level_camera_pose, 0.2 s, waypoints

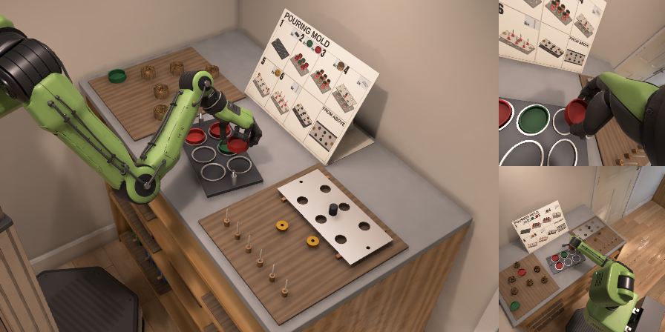R -15 1008 1147, 0 100 0, 100 0 -1, 53, tips 15 10 124, 24 77 126, 6 78 125, -10 43 56. Base. Camera 1120, 1 69 72, 100 -1 0
R496752537500600500600500499053t500500500i500500500m500500500r500500500 B500500500

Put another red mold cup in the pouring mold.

R496757537500600500600500502038t501518498i499490499m500491498
